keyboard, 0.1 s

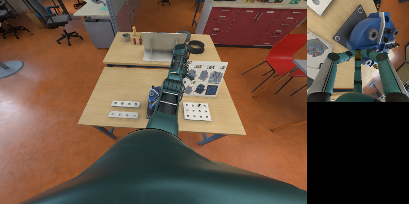R 139 568 490, -33 90 -29, -90 -39 -17, 13, tips 0 -14 152, 13 8 152, -13 8 152. Camera 774, 0 85 53, 100 0 0

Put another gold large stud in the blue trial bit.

> a1 f1 s1 x13
